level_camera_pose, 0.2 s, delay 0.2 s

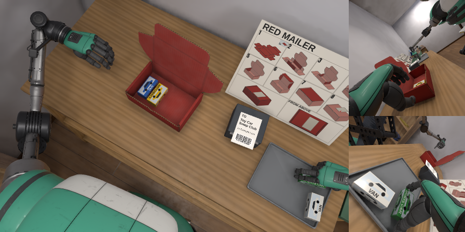R 486 931 113, -2 99 15, -95 -7 30, 96, tips 15 -11 123, 24 105 125, 6 105 125, -10 40 66, -21 39 59. L -229 810 476, 54 81 -23, -74 59 32, 44, tips 15 -18 124, 21 -76 125, 4 -77 126, -13 -77 121, -27 -79 109. Base. Camera 960, 1 94 34, 100 -2 0
R621733278498599515405493530096t500500500i500500500m500500500r500500500l500500500 L443702369554581477426559532044t500500500i500500500m500500500r500500500l500500500 B500500500

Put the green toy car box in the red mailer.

R621733278498599515405493530074t500514501i500487501m500486500 L443702369554581476426559532044t500501500r500501500
